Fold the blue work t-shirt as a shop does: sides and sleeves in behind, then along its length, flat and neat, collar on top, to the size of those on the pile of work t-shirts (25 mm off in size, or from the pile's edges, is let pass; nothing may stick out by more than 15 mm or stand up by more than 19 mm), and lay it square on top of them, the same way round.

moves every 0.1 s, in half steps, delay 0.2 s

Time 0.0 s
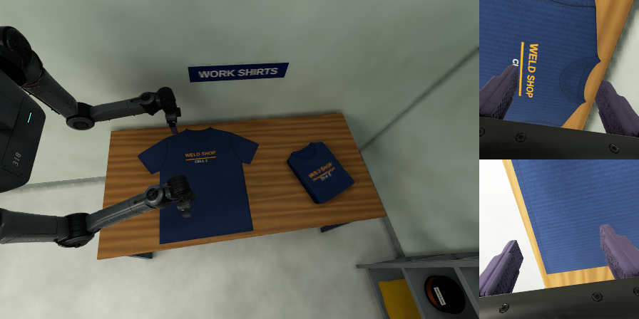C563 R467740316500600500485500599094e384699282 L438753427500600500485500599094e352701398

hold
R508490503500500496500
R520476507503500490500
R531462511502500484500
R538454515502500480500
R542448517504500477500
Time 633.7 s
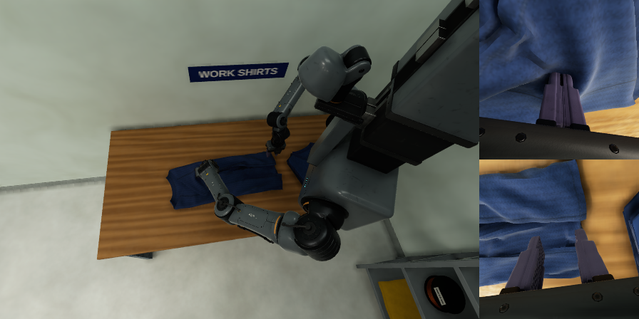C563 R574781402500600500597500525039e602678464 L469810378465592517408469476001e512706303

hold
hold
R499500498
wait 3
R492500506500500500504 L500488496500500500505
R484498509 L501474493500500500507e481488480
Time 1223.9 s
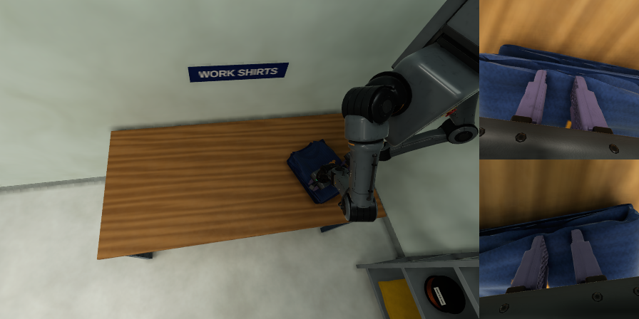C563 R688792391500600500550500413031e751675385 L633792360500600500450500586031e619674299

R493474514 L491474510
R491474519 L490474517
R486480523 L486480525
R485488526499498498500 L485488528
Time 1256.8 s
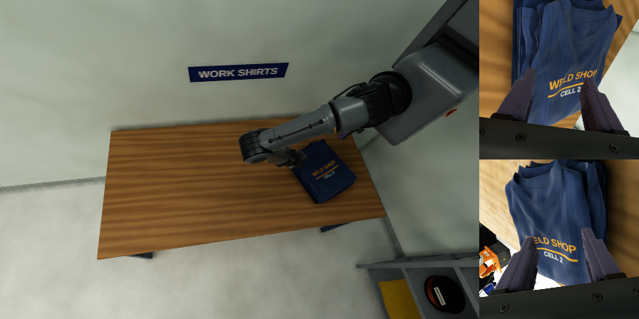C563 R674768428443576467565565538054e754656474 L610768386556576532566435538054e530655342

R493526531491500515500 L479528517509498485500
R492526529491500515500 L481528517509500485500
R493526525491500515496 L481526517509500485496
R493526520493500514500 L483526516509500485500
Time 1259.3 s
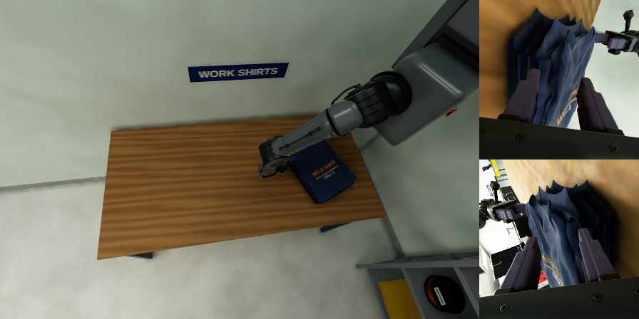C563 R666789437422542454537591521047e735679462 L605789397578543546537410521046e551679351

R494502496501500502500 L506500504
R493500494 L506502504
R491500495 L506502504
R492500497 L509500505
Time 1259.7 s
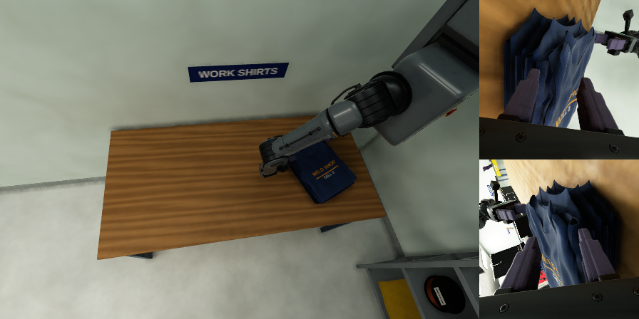C563 R665789436421542455536591521047e735680461 L606789398578543546537410521046e551679351

R492500497 L509500505
R491500495 L509500505499502498500
R491500495 L509500505
R491500495 L509500505
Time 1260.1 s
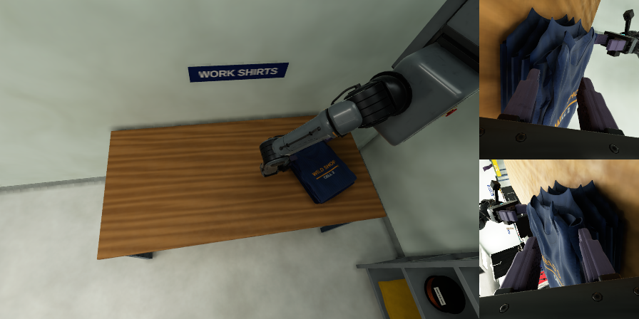C563 R663789436421542455536591521047e734680461 L608789399579542545537409521046e552680352

R492500497 L509500505
R491500495 L509500505
R491500495 L507500506
R491500495 L509500505
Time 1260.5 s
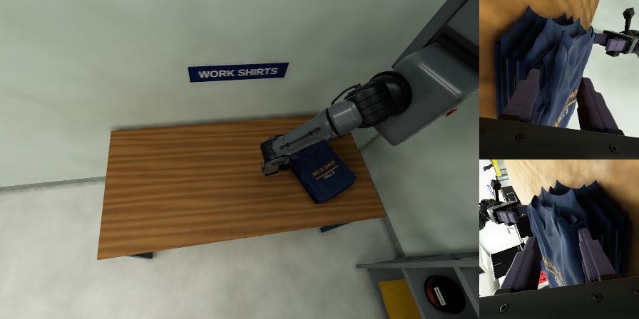C563 R661789435421542455536591521047e733681461 L610789401579542545536409521046e553680353

R491500495 L509500505
R491500495 L509500505
R491500495 L508500503
R492500497 L509500505
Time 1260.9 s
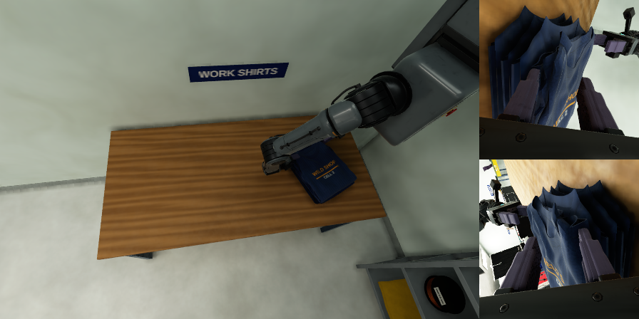C563 R659789433421542455536591521047e732681461 L612789402579542545536409521046e553680353

R492500497 L509500505
R494500496 L509500505
R494500496 L506500504
R494500496 L505500502
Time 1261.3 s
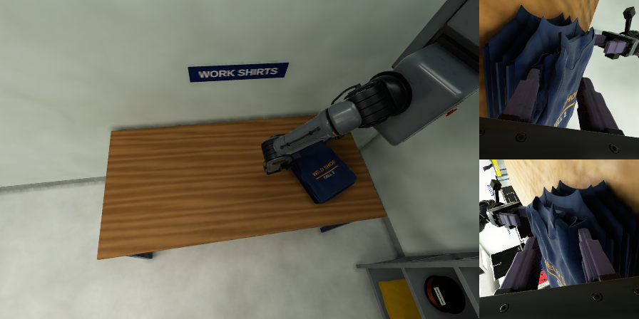C563 R657789433421542455536591521047e732681460 L614789403579542545536409521046e554681354

R495500498 L505498502
R495500498 L505500502
L503500503
hold
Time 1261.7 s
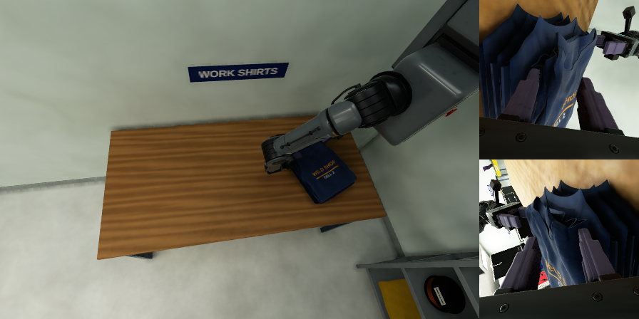C563 R656789432421542455536591521047e731682460 L615789403579542545536409521046e554681354

hold
hold
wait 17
R505500502 L494500496
R509498505 L489500494
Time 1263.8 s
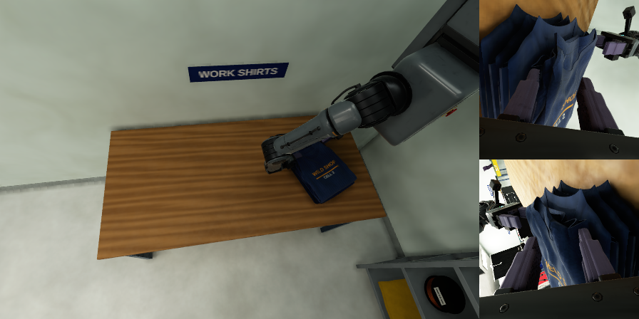C563 R656789432421542455536591521047e731682460 L615789403579542545536409521046e554681354

R511498506 L485498491
R514498507 L485498491
R516498508 L483498490501498502500
R517498510 L480498489
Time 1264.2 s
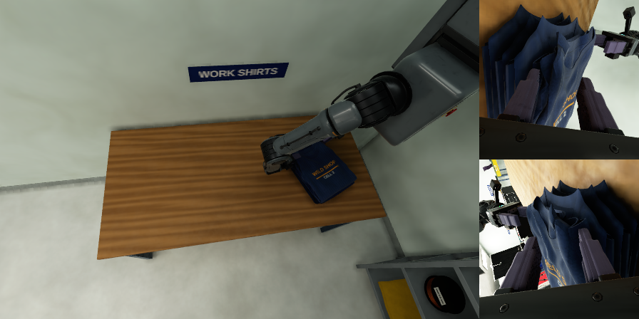C563 R659789433421542455536591521047e732681461 L612789402579542545536409521046e553680353

R517498510 L475498486500500500500
R521498513 L471498488
R523500514 L471498488
R523500514 L473498487
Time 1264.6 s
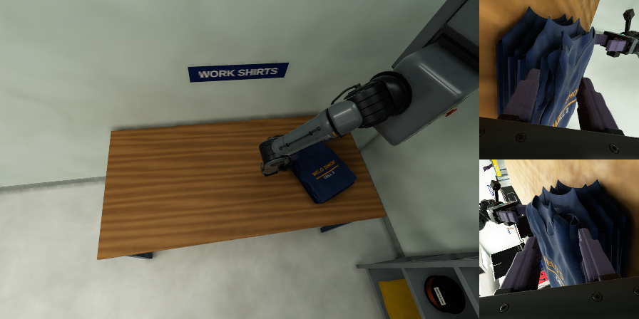C563 R663788436421542455536591521047e734680461 L607788399578543545537410521046e551679351

R523498514 L481500486
R524498516 L489500485
R524500512 L501500480
R520500507 L507500475
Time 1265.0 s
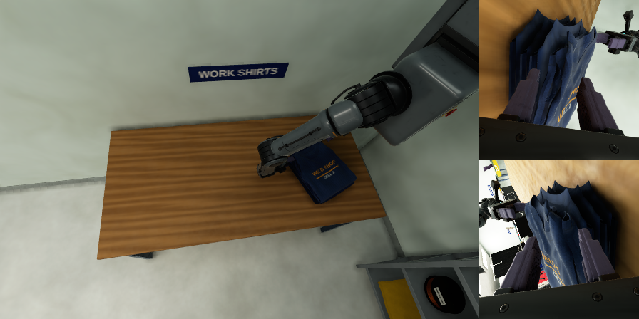C563 R668788439421542455536591521047e736678462 L603788396578543546537410521046e550678350

R518500501 L512500471
R518500497 L514500471
R518500486 L516502470
R517500478 L517502467
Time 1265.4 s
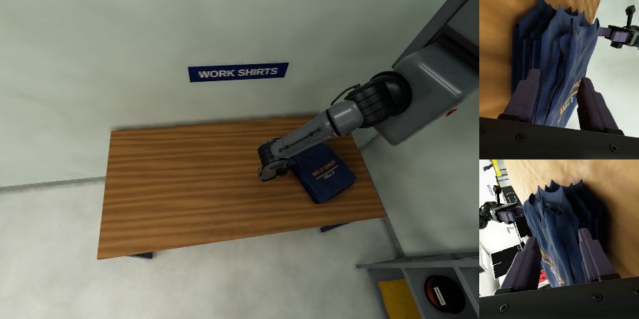C563 R672788440421542455536591521047e738678462 L605788390578543545537410521046e550677346

R517502473 L518500469
R515502472 L515500472
R511500474 L515502474
R510500477 L516502476
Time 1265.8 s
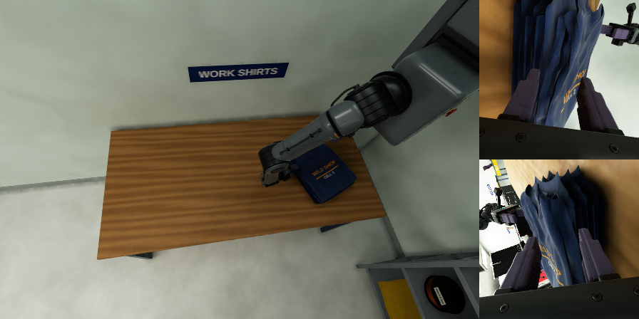C563 R676788434421542455536591521047e741678460 L609788383578543545537410521046e550678343

R509502479 L515500479
R509502479 L515500479
R506502478 L516502481
R507502480 L517502482
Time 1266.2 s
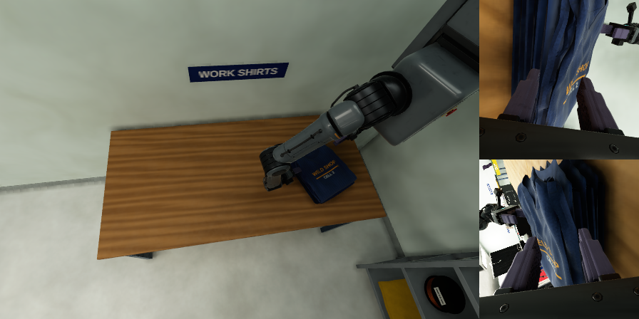C563 R678789429421542455536591521047e742678458 L612789378578543545537410521046e551678341

R506502482 L515502485e504504500
R504502483 L514502486
R503500486 L511500489
R502500488 L510500487
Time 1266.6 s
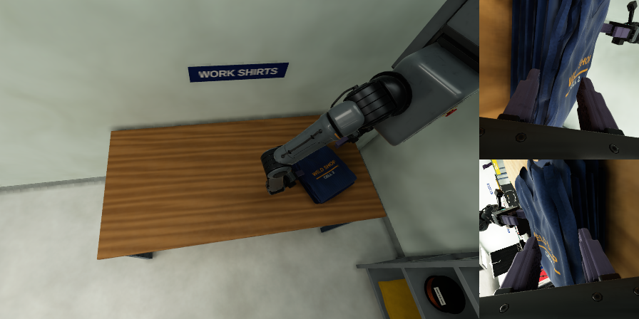C563 R679789425421542455536591521047e743679457 L615789375578543545537410521046e553679340

R501502493 L505500491
L502500499
hold
hold
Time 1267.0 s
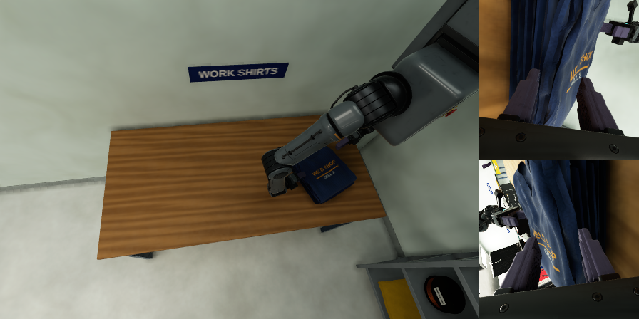C563 R680789423421542455536591521047e743679456 L617789373578543545537410521046e553679339

hold
R497500499 L503500501
R495500498
R494500496 L505500502
R494500496 L505500502
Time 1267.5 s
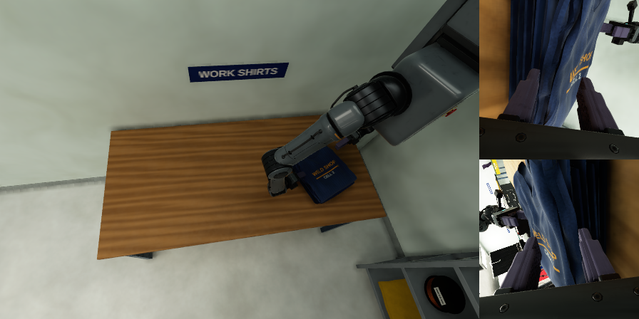C563 R679789423421542455536591521047e743679456 L617789374578543545537409521046e553679339

R491500495 L506500504
R491500495 L506500504
R491500495 L506500504
R491500495 L508502503
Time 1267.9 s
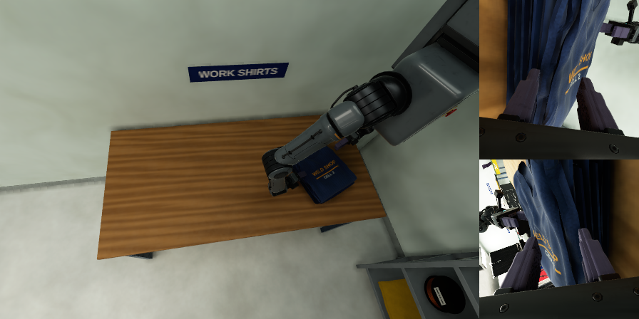C563 R677789422421542455536591521047e743679456 L618789374578542545537409521046e553679340

R489500494 L508502503
R490500496 L508500503
R490500496 L506500504
R491500495 L507500506
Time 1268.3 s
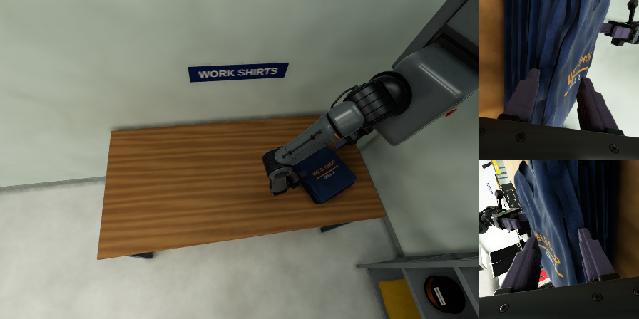C563 R675789421421542455536591521047e742680456 L620789375578543545537410521046e554680340

R491500493 L507500506
R491500493 L508500503
R489500494 L508500503
R490500496 L508500503
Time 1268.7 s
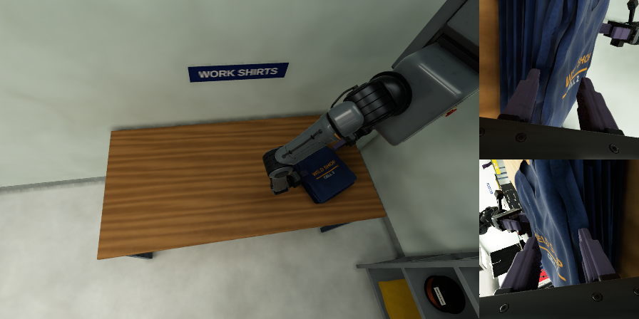C563 R673789420421542455536591521047e741680455 L621789376578542546537409521046e554680341

R490500496 L506500504
R489500494 L506500504
R491500493 L506500504
R491500495e492500506 L506500504
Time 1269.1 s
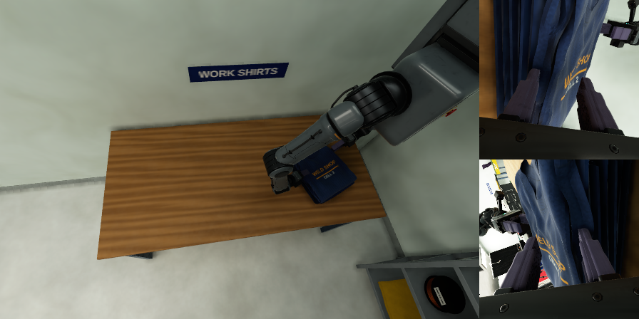C563 R671789419421542455536591521047e740681455 L623789377578543545537410521046e555681341

R491500495501500497500 L508500503
R492500497 L506500504
R494500496500500500500 L505500502
R494502496 L505500502
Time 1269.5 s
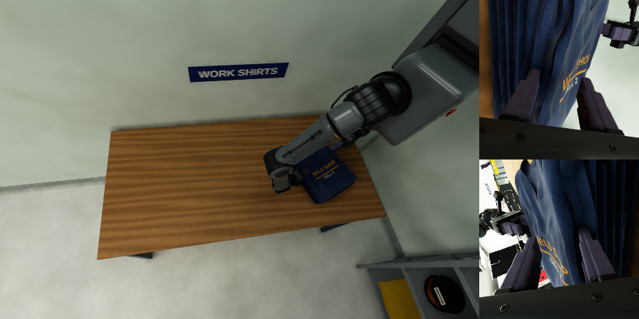C563 R669789417422543455537590521047e739681456 L624790378578543545537410521046e555681341

R495500498 L503500503
L503500501
R500500500
hold
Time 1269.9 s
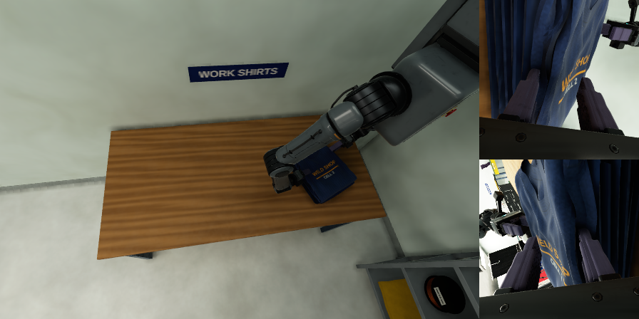C563 R668789417422543455537590521047e739681456 L625790378578543545537410521046e555681342

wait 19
R506500504 L495500498
R514498507 L490498496502500499500
R519496509 L486496493
R520496511498500501500 L488496492
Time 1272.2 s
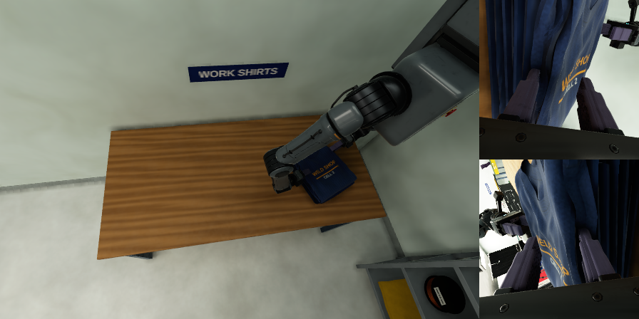C563 R669789418422543455537590521047e739681456 L624789378578542546537409521046e555681341

R522498512 L485498491
R524498516 L481498491
R527498517 L478498489
R529498518 L477498490
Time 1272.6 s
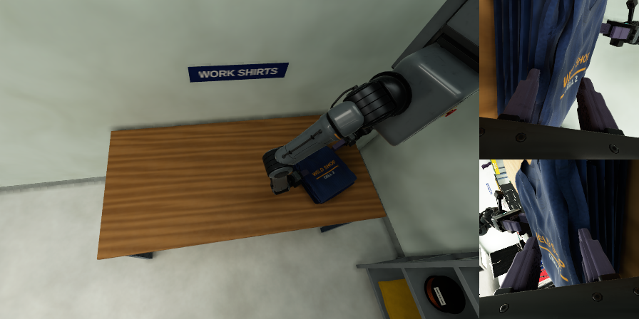C563 R674789421422542454537591521047e741679457 L621789376578542546537409521046e554680340

R527498513 L478498489
R525500507 L484498487
R523500497 L493498483
R523500488 L501500482
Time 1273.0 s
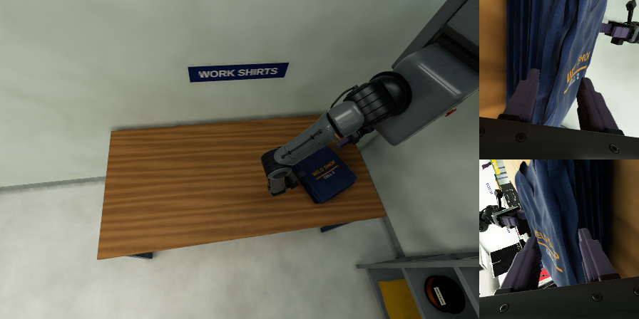C563 R680788424422542454537591521047e744678457 L616788373578542546537409521046e552679339

R523500478 L508500482
R521500472 L511500478
R520500464 L513500473
R522502459 L514502471
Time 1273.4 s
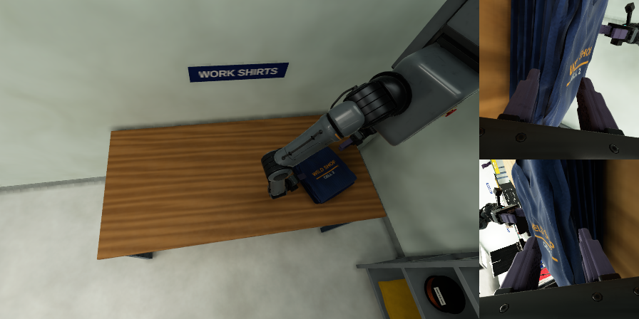C563 R685788420422542454537591521047e746678455 L617788369578542546537409521046e553678337

R522502454 L514502471
R520500455 L516500472
R519500456 L516500472
R517500458 L516500472
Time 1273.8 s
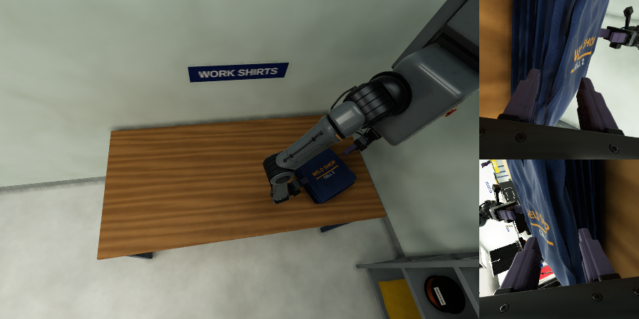C563 R690788410422542454537591521047e749678451 L621788363578542546537409521046e555679334

R518502460 L515500474
R519502466 L514500477
R519500466 L515500479
R517500467 L515502479
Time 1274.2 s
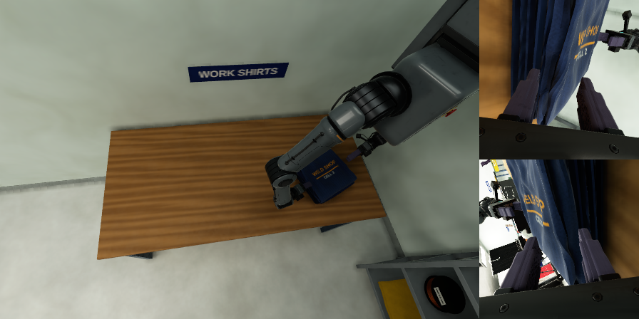C563 R694789401422542454537591521047e750679447 L624788357578542546537409521046e557679331

R515502468 L515502479
R515502468 L513500479
R515500468 L512502482
R512500471 L514502481
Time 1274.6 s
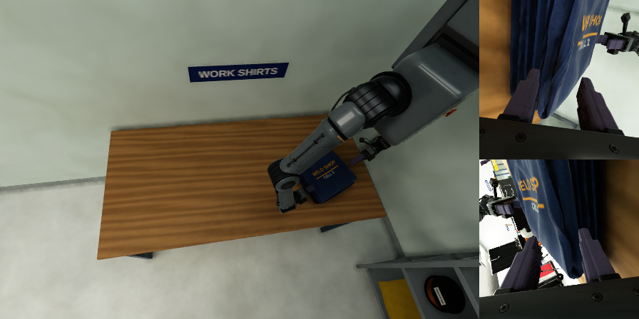C563 R698789394422542454537591521047e751680442 L627789352578542546536409521046e559680329

R513502473 L515500483
R511502474 L513500484
R509500475 L512502487
R509500479 L513502488
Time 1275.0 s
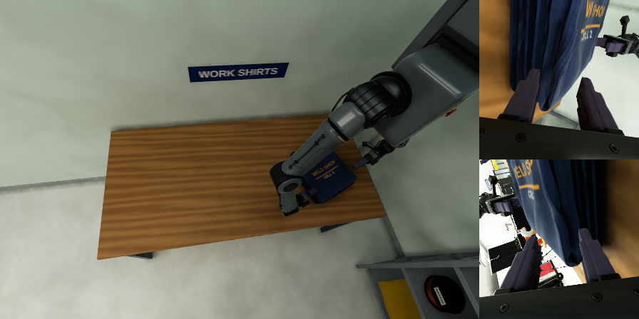C563 R700789388422542454537591521047e752681438 L630789348578542546537409521046e561681327

R509502481 L511502489
R508502482 L509500490
R504500488 L504500494
hold
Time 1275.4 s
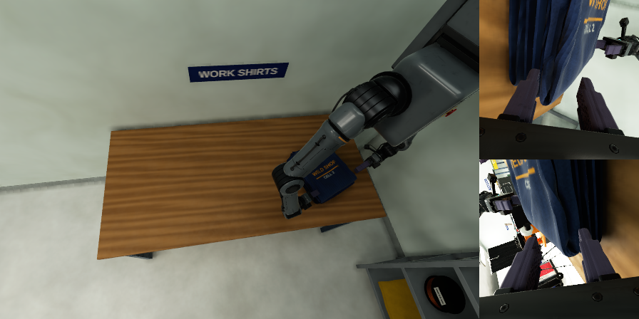C563 R702789383422542454537591521047e752682435 L633789346578542546536409521046e563681326

L500500500
hold
R500500500
R497500499 L501500502
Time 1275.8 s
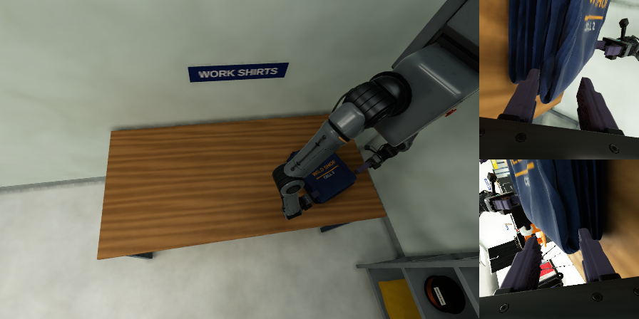C563 R702789383422542454537591521047e752682435 L633789346578542546536409521046e563682326

L503500503
R495500498 L505500502
R495500498 L505500502
R492500497 L506500504
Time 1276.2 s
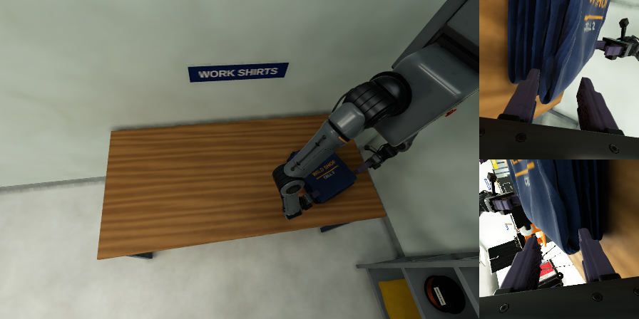C563 R702789383422542454537591521047e752682435 L633789346578542546537409521046e563682326

R492500497 L506500504
R491500495 L506500504
R493500494 L505500502
R491500495 L506500504
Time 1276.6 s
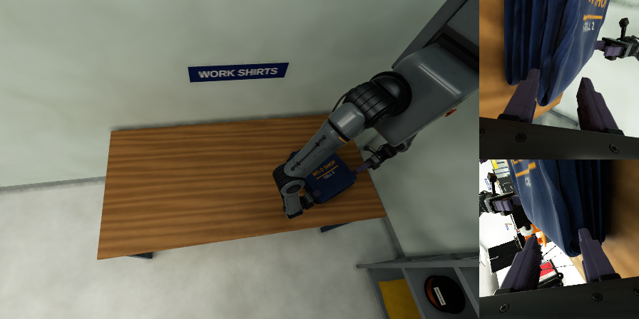C563 R700789382422542454537591521047e751682435 L635789347578542546536409521046e564682326

R491500495 L508502503
R490500496 L508502503
R491500495 L508500503
R491500495 L509500505497502499500
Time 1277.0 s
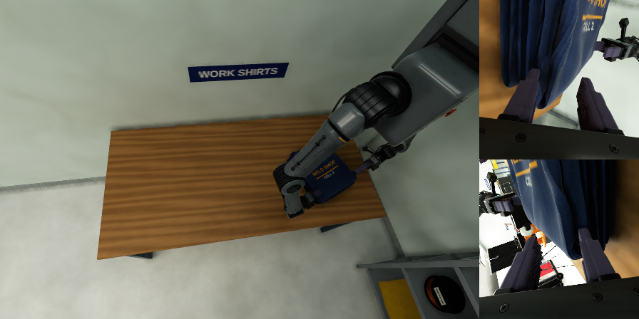C563 R698789381422542454537591521047e751682435 L636789348578542546537409521046e564682327

R491502495 L509500505
R492502497 L507500506500500500500
R492500497 L508500503
R492500497 L508500503
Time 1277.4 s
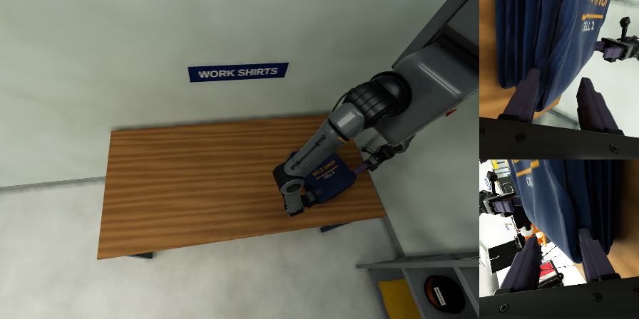C563 R696789380422542454537591521047e750683434 L638789349579542545536409521046e564683328

R492500497 L508500503
R491500495 L506500504
R493500494 L506500504
R494500496 L505500502
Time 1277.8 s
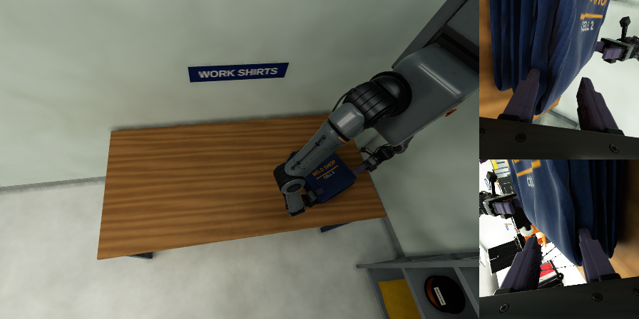C563 R695789379422542454537591521047e749683434 L640789350579542545536409521046e565683328

R495500498 L505500502
R495500498 L505500502
R495500498 L503500503
hold
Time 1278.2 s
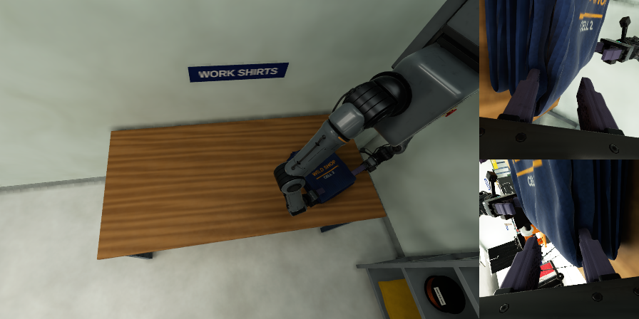C563 R694789378422542454537591521047e749684434 L641789350579542545536409521046e565683328

R497500499
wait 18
R500500500
R503500501503500501500 L497500499
R506500504 L494498496
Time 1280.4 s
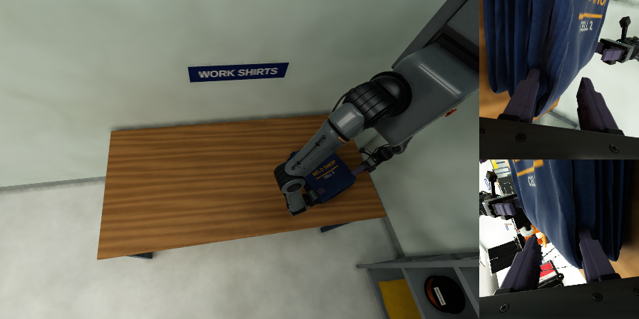C563 R693789378422542454537591521047e749684434 L641789350579542545536409521046e565683328

R509498505500500500500 L491498495
R511498506 L490498496
R512498508 L487498495
R514498507 L486498493
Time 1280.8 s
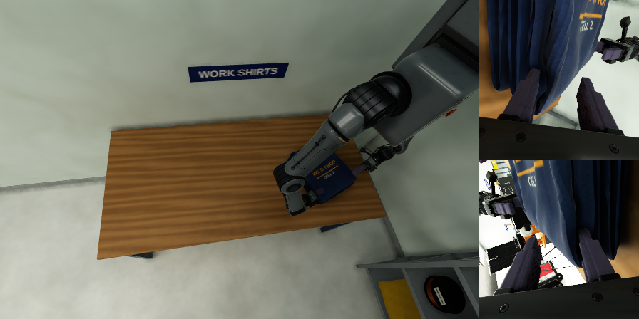C563 R695789379421542455536591521047e750683435 L639789349579542545536409521046e564683328

R514496507 L488498492
R514496507 L488496492
R514496507 L486496493
R514496507 L484496493
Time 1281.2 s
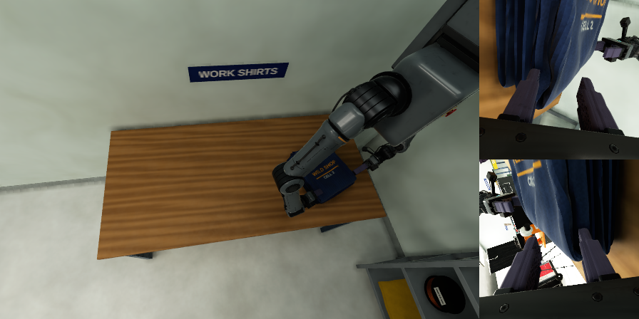C563 R698788381422542455536591521047e751682435 L636788348579542545536409521046e563682327

R514496507 L487496495
R512496508 L489496494
R512496508 L489496494
R511496506 L489496494
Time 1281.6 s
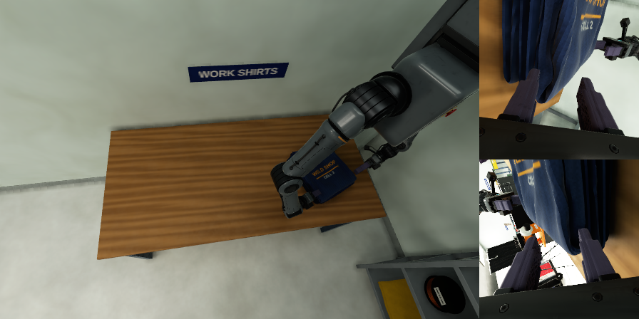C563 R701788382422542455537591521047e753681436 L633788346579542545536409521046e561680326

R509496505 L491496495
R508496503 L494496496
R506498504
R503500501
